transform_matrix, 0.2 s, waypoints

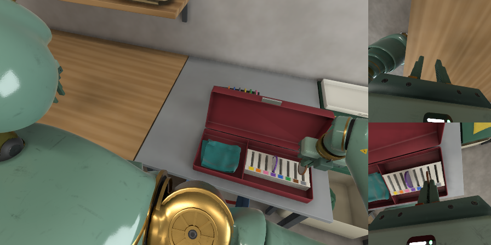R 382 -553 110, 19 -2 -98, -10 -99 0, 3. L 448 309 157, -1 0 -100, 100 -5 -1, 30. Base. Camera 9 -239 686, 61 12 -78, 20 -98 1
right matrix: 0.976 -0.104 0.190 0.382 -0.102 -0.995 -0.018 -0.553 0.191 -0.002 -0.982 0.110; gripper: 0.003
left matrix: 0.047 0.999 -0.008 0.448 0.999 -0.047 -0.003 0.309 -0.004 -0.008 -1.000 0.157; gripper: 0.030
base: 0.000 0.000 0.000

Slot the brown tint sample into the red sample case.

right matrix: 0.975 -0.104 0.195 0.387 -0.102 -0.995 -0.018 -0.553 0.196 -0.003 -0.981 0.089; gripper: 0.000
left matrix: 0.047 0.999 -0.008 0.448 0.999 -0.047 -0.004 0.309 -0.004 -0.008 -1.000 0.157
